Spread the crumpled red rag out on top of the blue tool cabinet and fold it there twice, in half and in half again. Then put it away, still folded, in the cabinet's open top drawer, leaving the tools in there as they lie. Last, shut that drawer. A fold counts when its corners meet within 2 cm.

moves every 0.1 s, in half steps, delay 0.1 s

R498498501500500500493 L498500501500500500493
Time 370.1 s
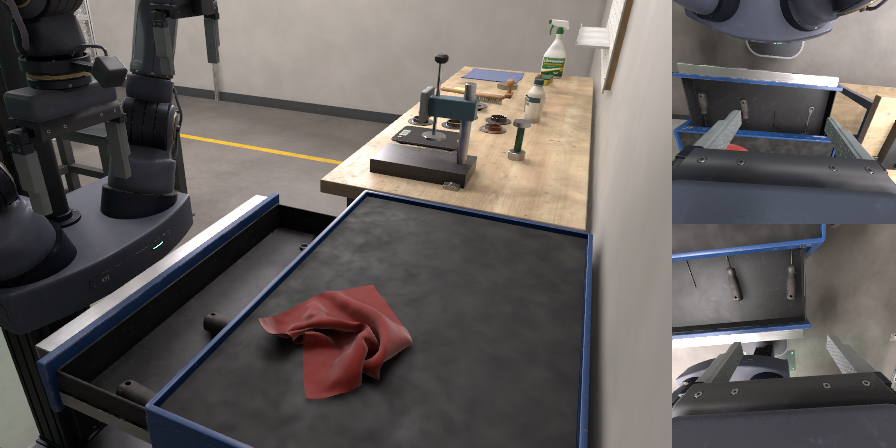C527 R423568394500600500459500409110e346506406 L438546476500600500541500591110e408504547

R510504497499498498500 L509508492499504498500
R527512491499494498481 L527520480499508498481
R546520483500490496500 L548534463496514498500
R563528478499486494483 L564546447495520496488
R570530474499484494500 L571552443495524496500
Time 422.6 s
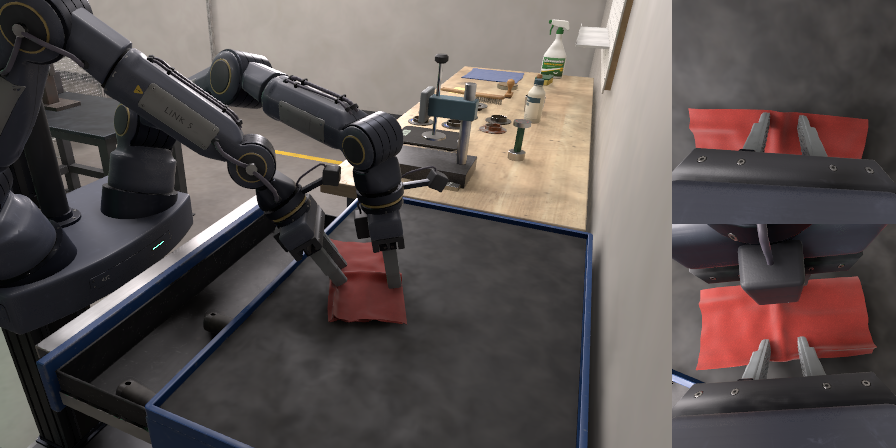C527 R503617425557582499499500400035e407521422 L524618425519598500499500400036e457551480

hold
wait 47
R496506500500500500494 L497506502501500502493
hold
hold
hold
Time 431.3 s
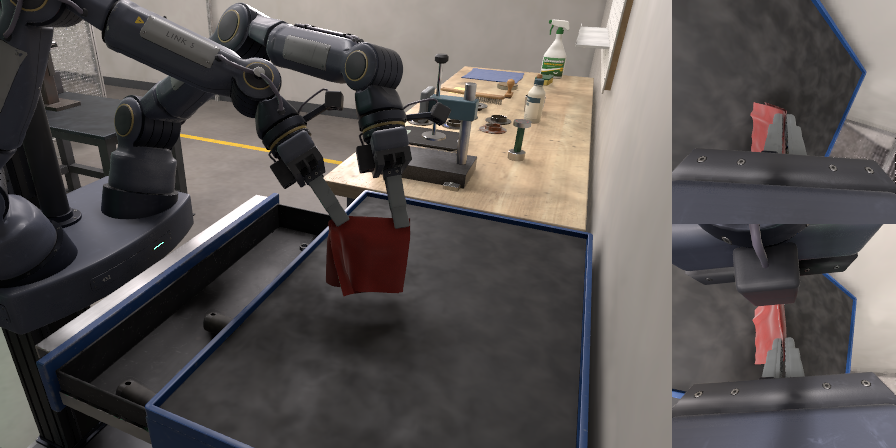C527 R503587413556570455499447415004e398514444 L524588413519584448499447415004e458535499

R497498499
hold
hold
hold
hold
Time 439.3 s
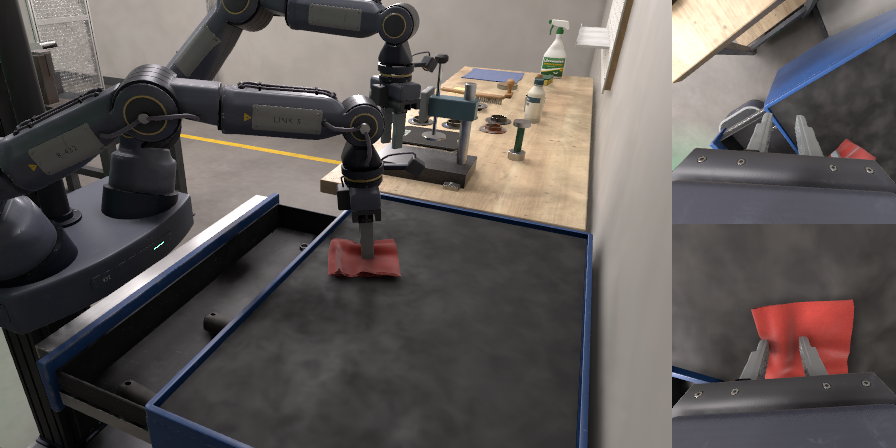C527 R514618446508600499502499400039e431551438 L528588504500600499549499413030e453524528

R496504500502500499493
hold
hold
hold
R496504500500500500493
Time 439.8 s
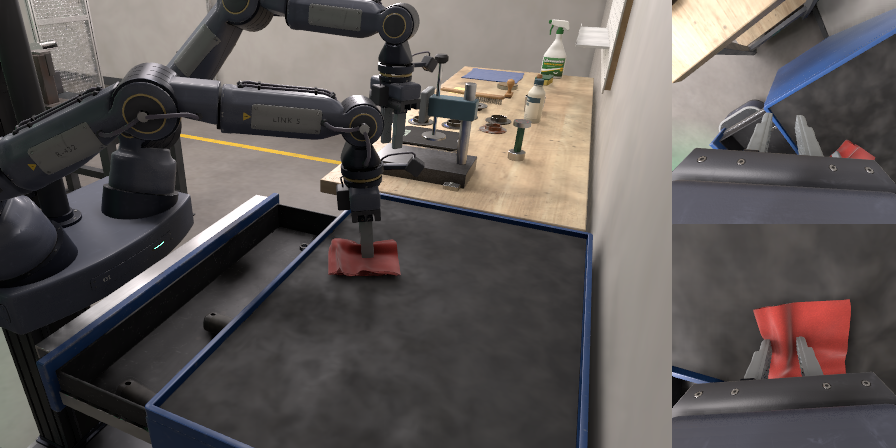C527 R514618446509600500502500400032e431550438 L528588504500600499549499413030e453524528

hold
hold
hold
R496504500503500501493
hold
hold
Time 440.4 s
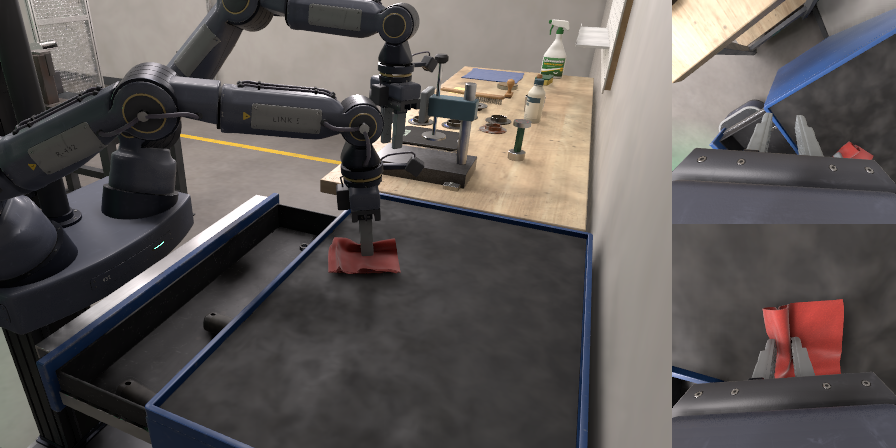C527 R514618447509600500502500400019e431550438 L528588504500600499549499413030e453524528

hold
R497504499500500500493
hold
hold
hold
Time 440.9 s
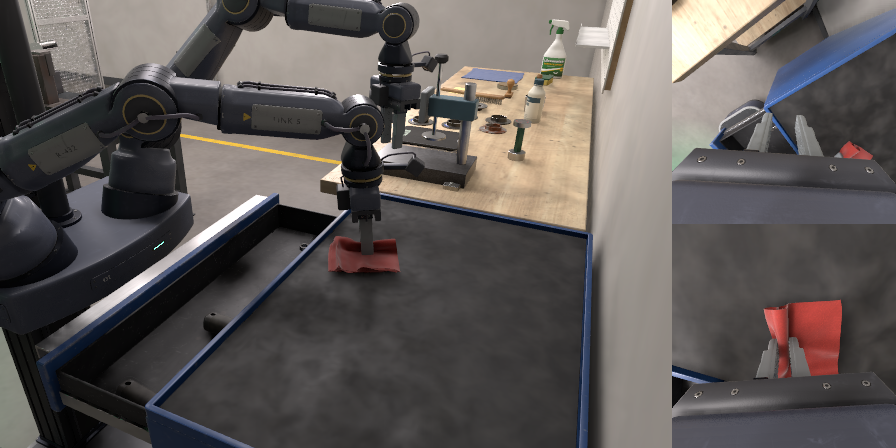C527 R514618446509600500502500400013e431551437 L528588504500600499549499413030e453524528

R496504500500500500493
R496504500500500500493
hold
hold
R497486499
R496466500
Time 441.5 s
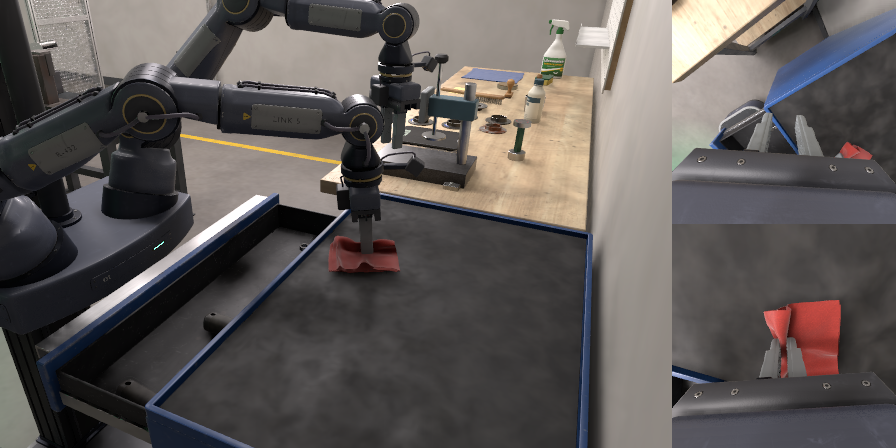C527 R514618447509600500502500400008e431550438 L528588504500600499549499413030e453524528

R496438500501500497500
R491418501500500493500
R488412503500498493500
R484412505500498493500
R484422505
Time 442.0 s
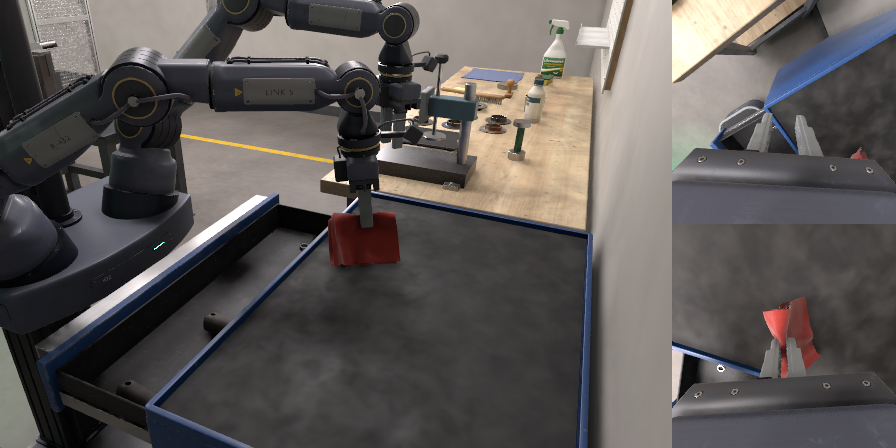C527 R513602447512599500502500400007e428544438 L528588504500600499549499413030e453523528

R482436506
R486464504
hold
R496498498
hold
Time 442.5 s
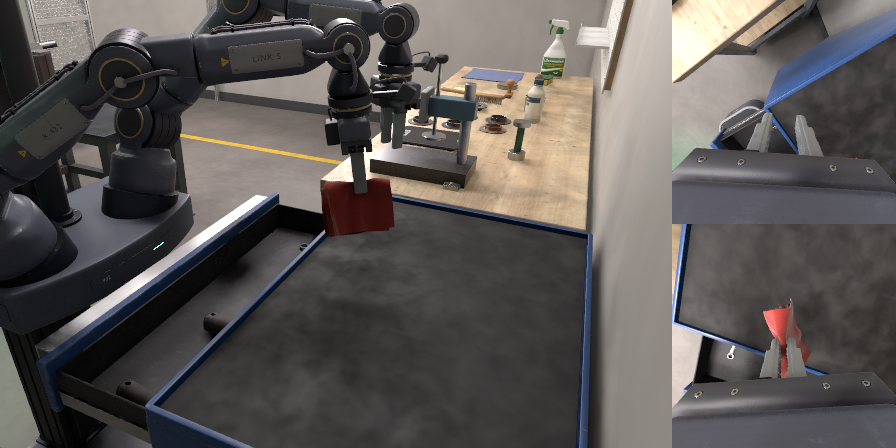C527 R510589448514599500503500400007e424539438 L528588504500600499549499413030e453524528

hold
hold
hold
R496500500
hold
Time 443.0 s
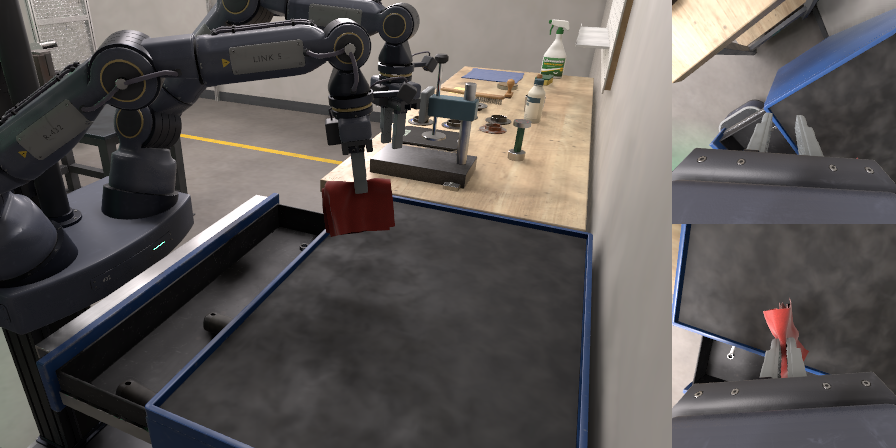C527 R511589448514599500503500400007e425539438 L528588504500600499549499413030e453524528

R495500499
hold
hold
hold
hold
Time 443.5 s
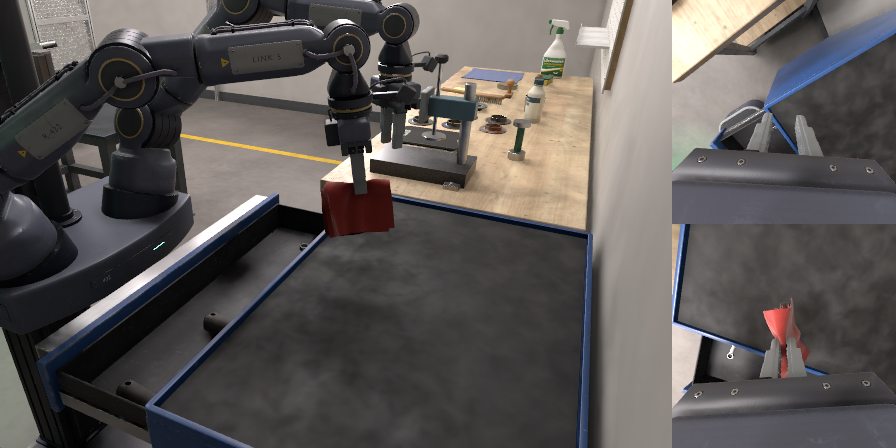C527 R510590448514599500503500400007e424539438 L528588504500600499549499413030e453524528

hold
hold
R475494505500506500500
R449488511501512502500
R416480518502518503500
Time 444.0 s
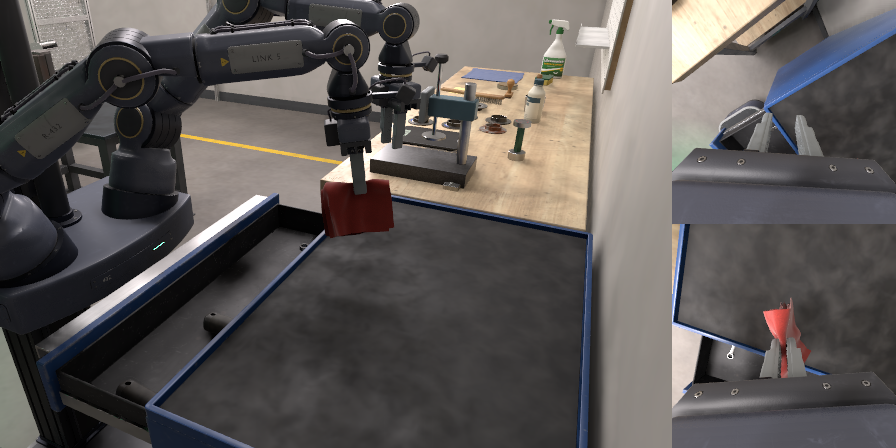C527 R509590448513599500501500400007e423537438 L528588504500600499549499413030e453524528

R396482523501522506500
R387486524502524508500
R384494523502524508500
R383510521502524508500
R389530520501524509500
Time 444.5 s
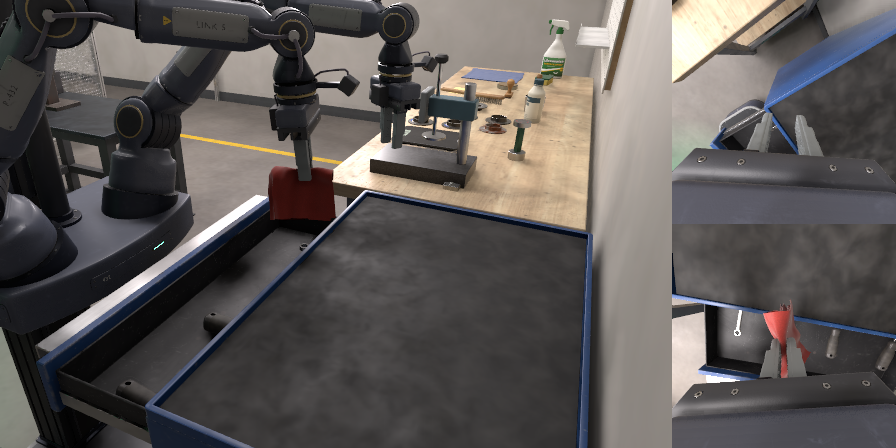C527 R484586454509600500482501402007e403517436 L528588504500600499549499413030e453524528

R403556516502524511500
R421576515502524511500
R441596511502520508500
R461604509500516504500
R480602505501508502500
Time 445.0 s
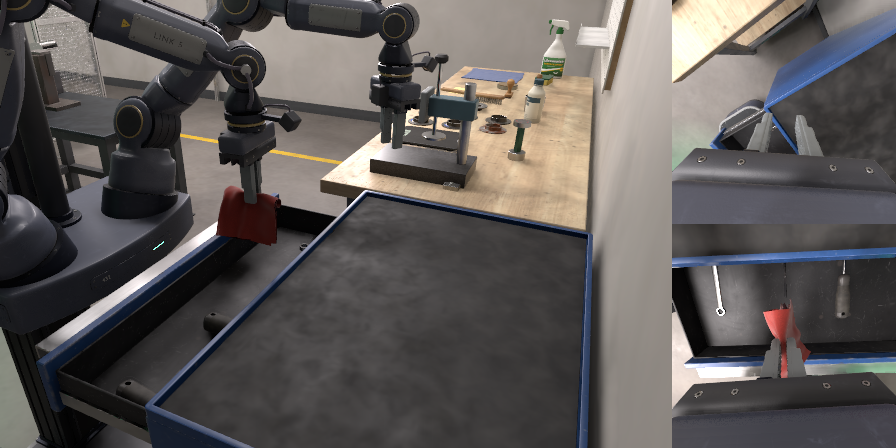C527 R462602458501600500462500407007e393510437 L528588504500600499549499413030e453524528

R490594506
R501580513
R507570524
R513562534
R517556541
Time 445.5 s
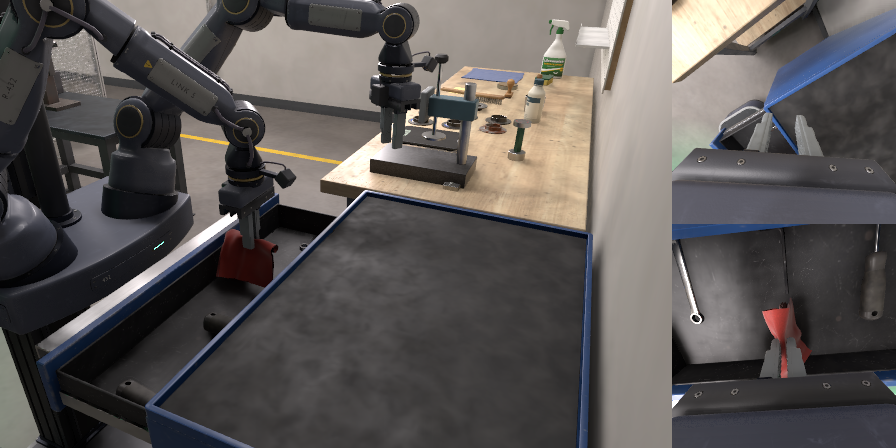C527 R461626462500600500459500409007e403517442 L528588504500600500549499413030e453524528

R519552549
R521546553
R523542556
R523536556
R521526548
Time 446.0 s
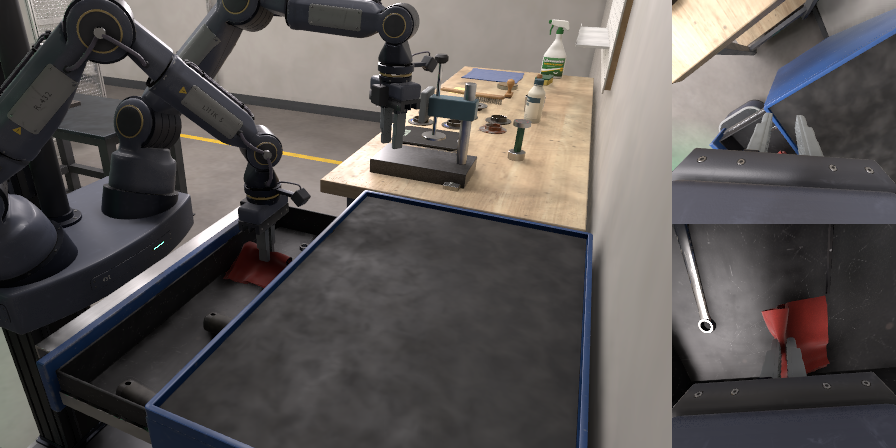C527 R466639474500600500459500409007e413527452 L528588504500600499549499413030e453524528

R514516536
R506508518
hold
hold
hold
hold
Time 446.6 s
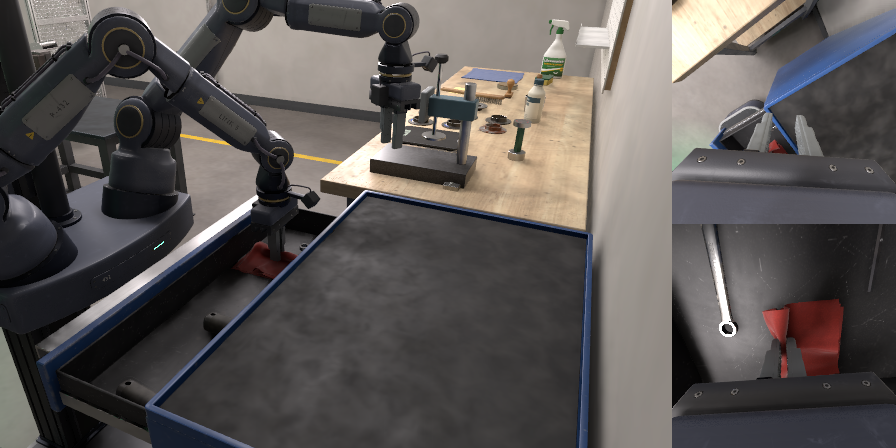C527 R470644482500600500459500409007e416533458 L528588504500600499549499413030e453524528

R500498500
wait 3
R499502498
R499502498500500500508
R497504499
R497504499500500500524
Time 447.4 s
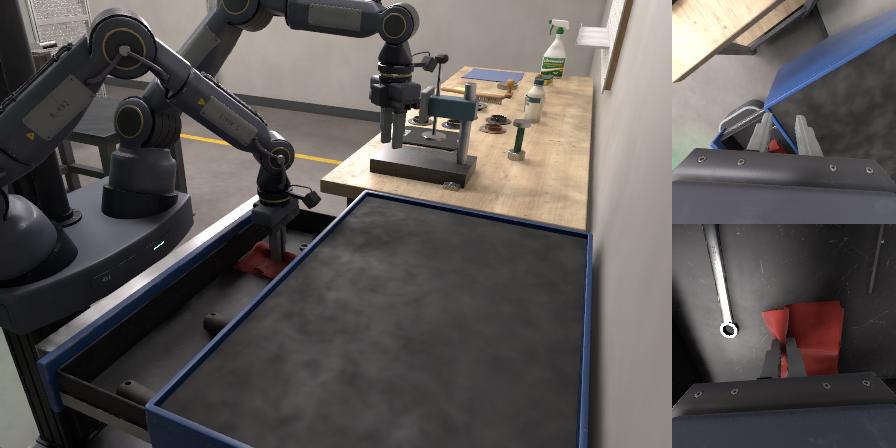C527 R470644482501600500459500409007e416533458 L528588504500600499549499413030e453524528

R497504499
R497502499500500500522
hold
hold
hold
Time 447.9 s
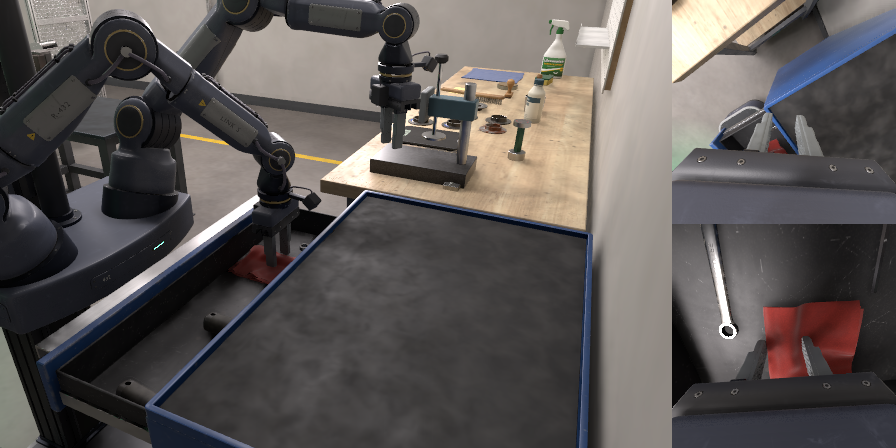C527 R470645482500600500459500409046e416533458 L528588504500600499549499413030e453524528

R497496499
R497484499
R497466499
R496436500
R496414500
R492402502
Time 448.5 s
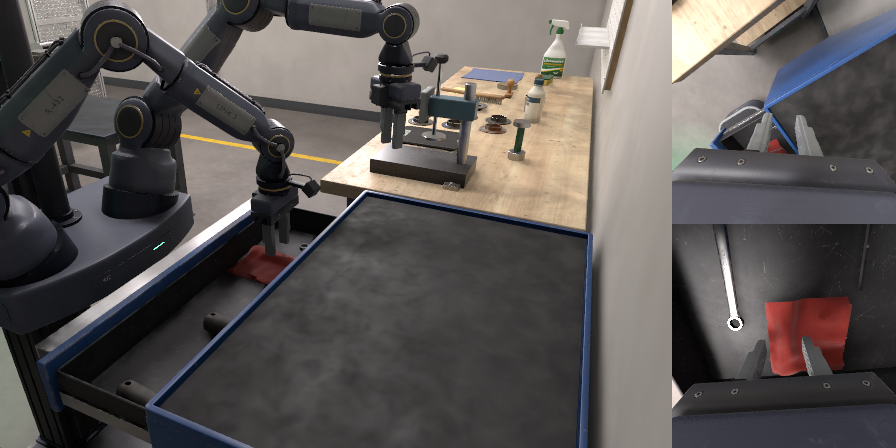C527 R470636482500600500459500409046e414530457 L528588504500600499549499413030e453524528

R490402503
R486412504
R486432504
R490460503
R496484500
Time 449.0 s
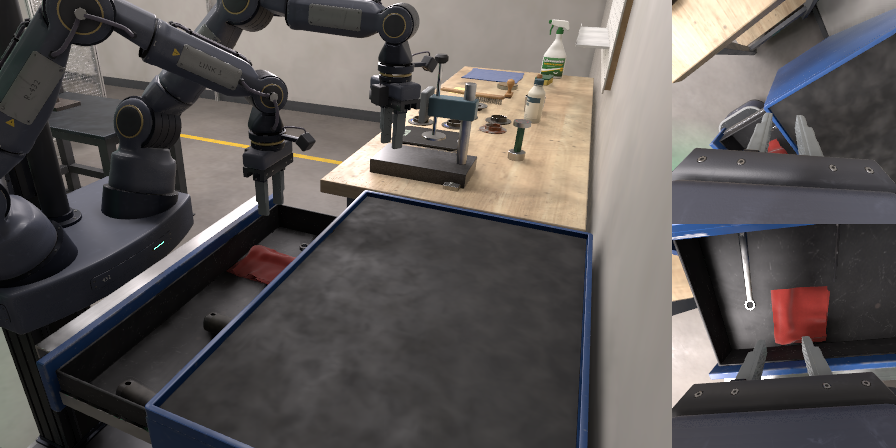C527 R467614483501600500459500409046e404520453 L528588504500600499549499413030e453524528

hold
hold
R474496508502500503492
R450490517503500505480
R425486529505500509500
R412486535504500511477
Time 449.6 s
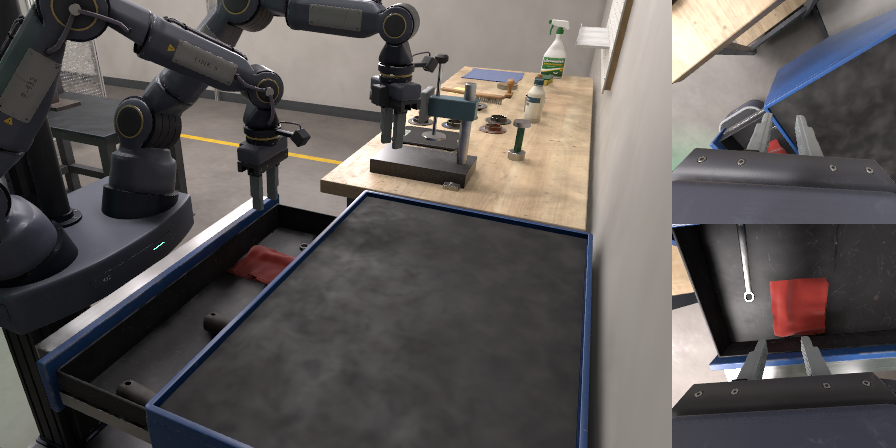C527 R463613485498600501459500409036e402518453 L528588504500600499549499413030e453524528

R406488538505500513500
R405494539505500513487
R408514537505500513500
R417536532505500513500
R441566522506500515500
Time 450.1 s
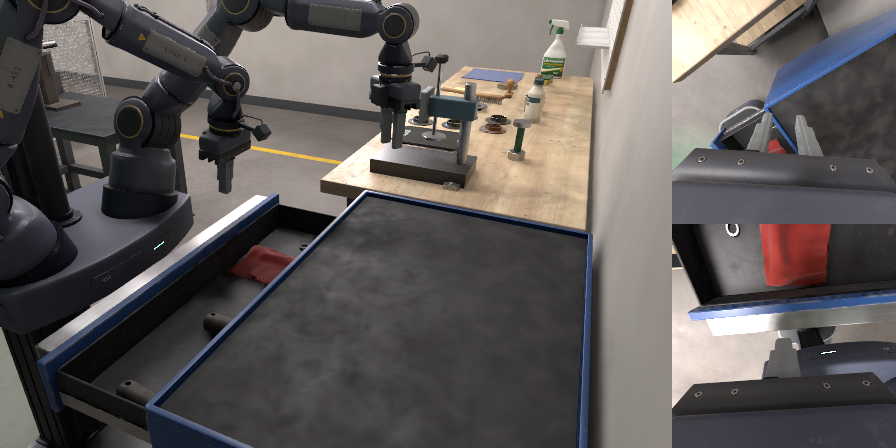C527 R440612495488599505459500409000e393513452 L528588504500600499549499413030e453524528

R469584511508500514500
R489580502506500510500
R498564497504500507500
R501536497503500505500
hold
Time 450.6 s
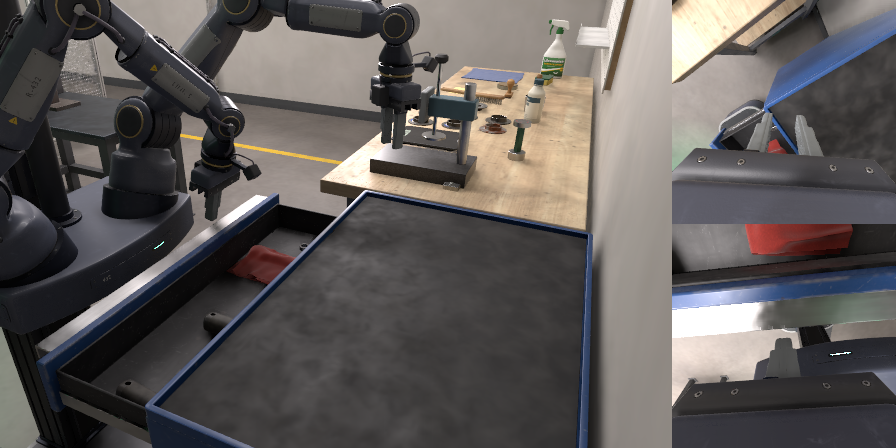C527 R432630498478597510459500409000e402519456 L528588504500600500549499413030e453524528

hold
hold
R497498499
R499498498499500498500
R512498493498500497500
R529498486499500494500
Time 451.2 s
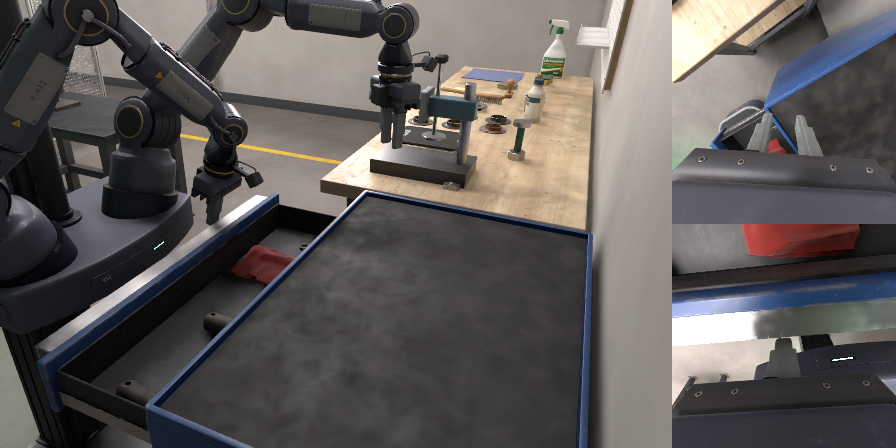C527 R433632498477597510459500409000e403520456 L528588504500600499549499413030e453524528

R549500477497500490500
R564500468495500487500
R583500459493502483500
R581498460493500483500
R579498461493500483500
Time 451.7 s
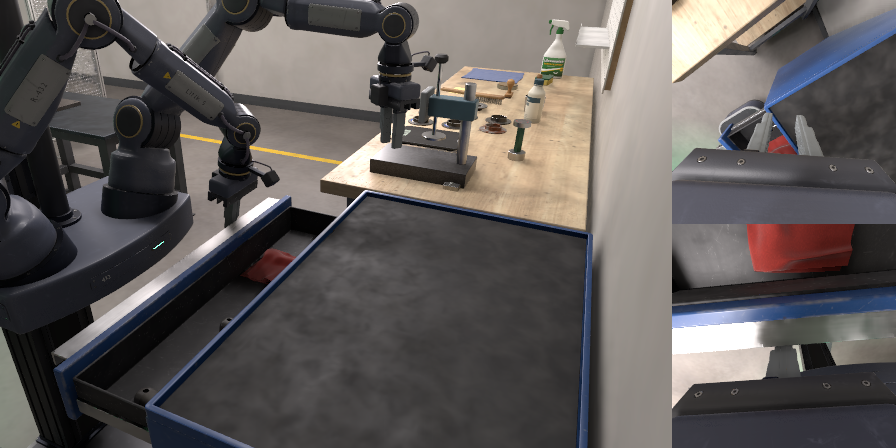C527 R446632492485599507459500409000e406522455 L528588504500600499549499413030e453524528

R578496462493500483500
R578498462493500483500
R576498463494500485500
R579498464
R579496464500500496500
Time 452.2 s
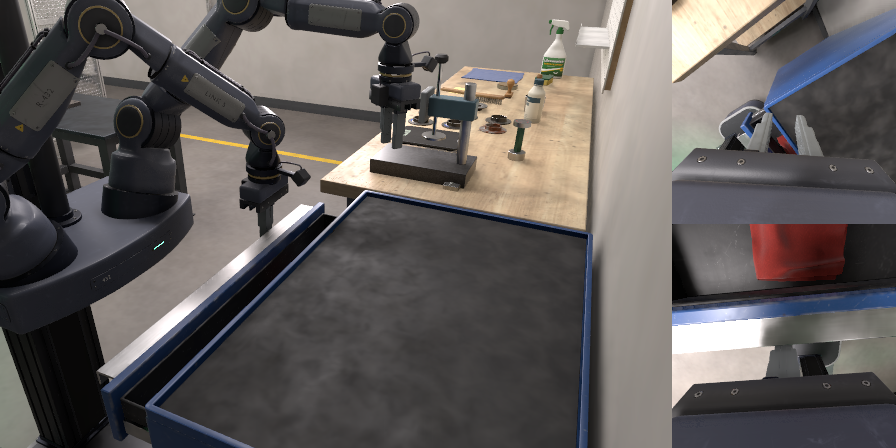C527 R466632483498600500459500409000e410526455 L528588504500600499549499413030e453524528

R580496463
R574498464
R554498474499500498500
R532498484
R517498493
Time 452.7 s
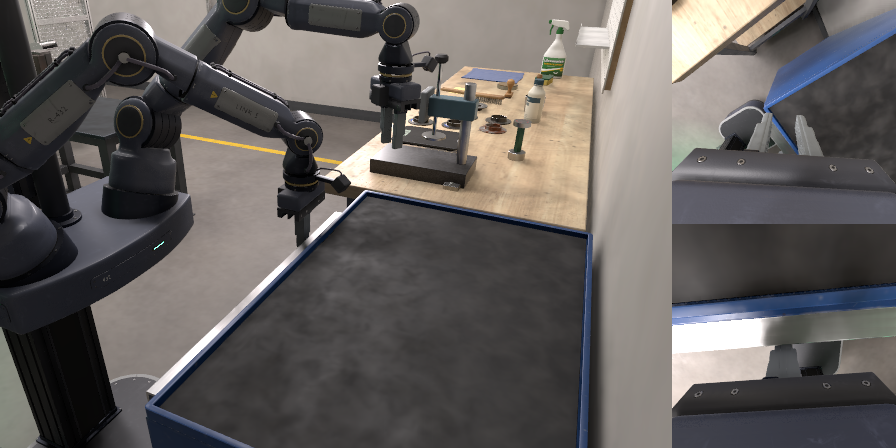C527 R485632474500600500459500409000e419535452 L528588504500600500549499413030e453524528

R512500493
R507498496
R504500495
hold
hold
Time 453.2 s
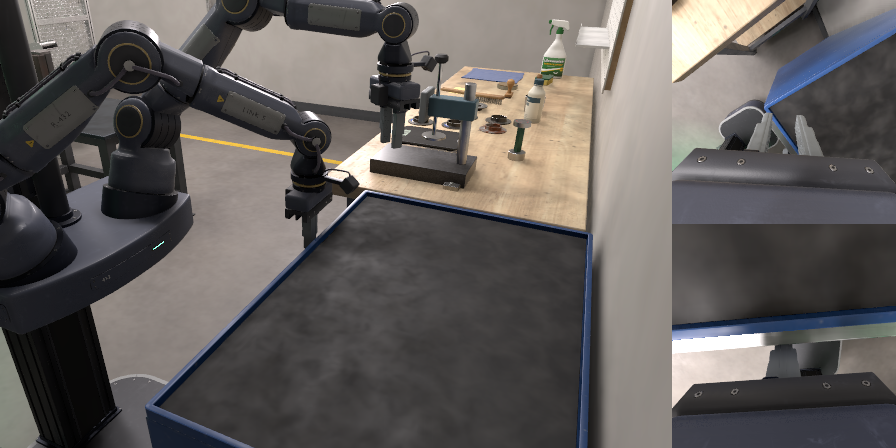C527 R487632473500600500459500409000e421537451 L528588504500600499549499413030e453524528

R481490506
R455478519501500497513
R435448528
R437418527500500500540
R450394522500500500540
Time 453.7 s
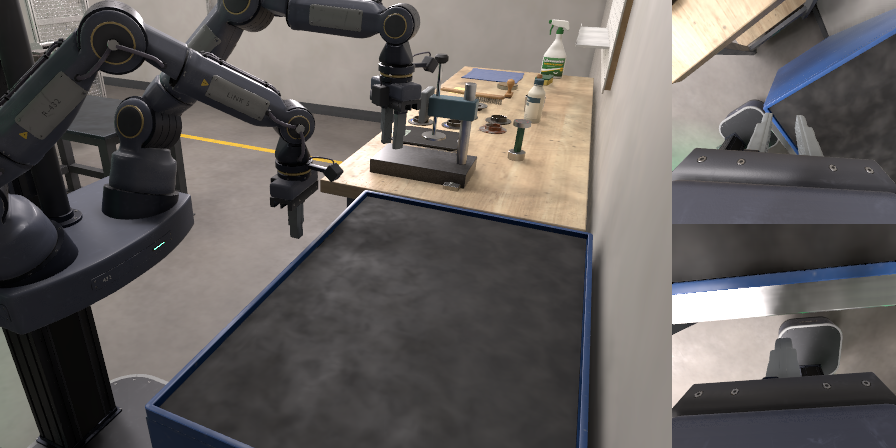C527 R479625477501600500459501409000e415530452 L528588504500600499549499413030e453524528

R462388515501500502540
R476402507499500503540
R486420504498500501540
R494458501500500500539
R497484499
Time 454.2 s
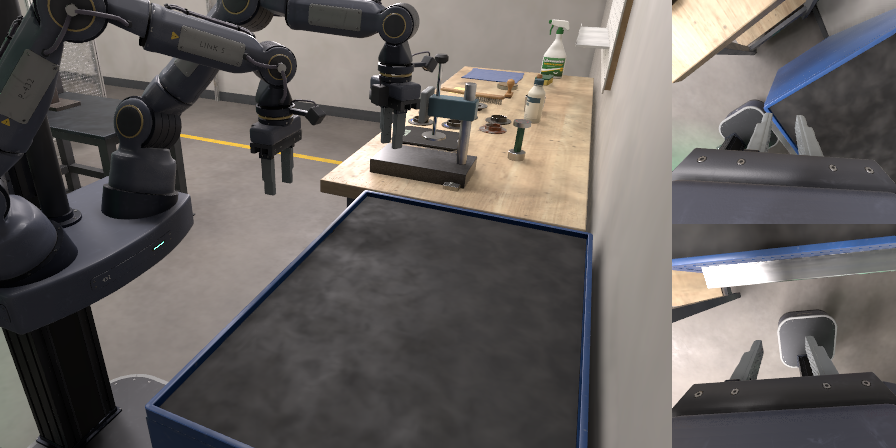C527 R472601480501600500459500409062e403519450 L528588504500600499549499413030e453524528

hold
hold
hold
hold
R497498499
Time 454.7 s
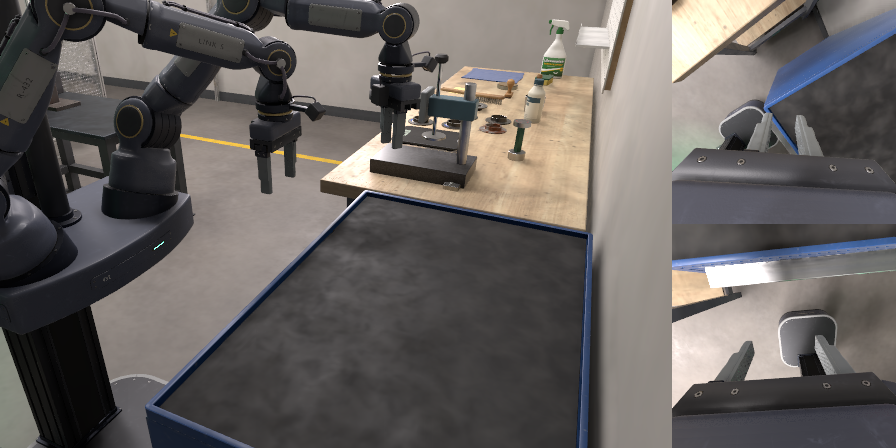C527 R472601480501600500459500409080e403518450 L528588504500600499549499413030e453524528

hold
hold
hold
hold
hold
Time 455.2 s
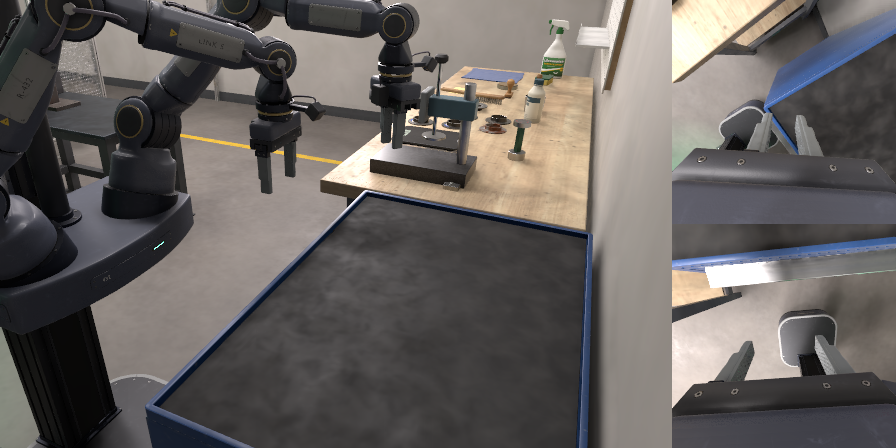C527 R472601480501600500459500409080e403518450 L528588504500600499549499413030e453524528

done
